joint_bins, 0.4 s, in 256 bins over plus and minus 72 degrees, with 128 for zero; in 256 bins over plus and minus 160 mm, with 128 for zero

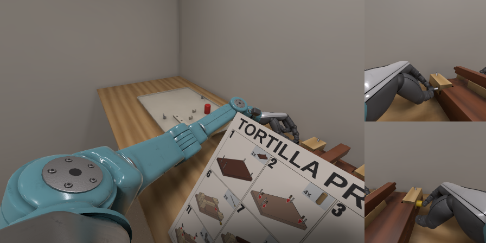R joints 94 12 -85 66 55 -37 90, 712 63 45, 9 70 -71, 99 -13 0, 17, tips 15 24 124, 15 70 126, 7 44 74. L joints 72 33 -24 41 101 -58 -16, 737 302 46, 16 -79 -59, -97 1 -26, 4, tips 16 -33 124, 16 -60 125, 7 -45 64. Torso joints 193. Base. Head 60 31. Camera 164 78 409, 43 74 -52, 87 -50 0

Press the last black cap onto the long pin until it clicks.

128 127 128 127 128 128 128 46 128 128 128 128 128 128 128 128 128 126 128 128 132 127 130 131 0 128 128 128 128 128 128 128 128 128 128 128 128 128 128 128
